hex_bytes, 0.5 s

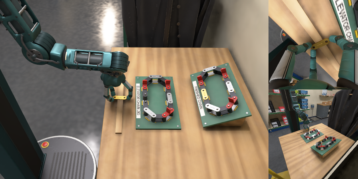R -80 733 699, 0 100 0, 42 0 -91, 43, tips 0 -15 153, 51 30 152, -14 8 153. Base. Camera 752, 0 70 71, 100 -1 0

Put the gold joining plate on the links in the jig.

8007FF7BD800800800CFE8008067F38008008008147F37F9800800800
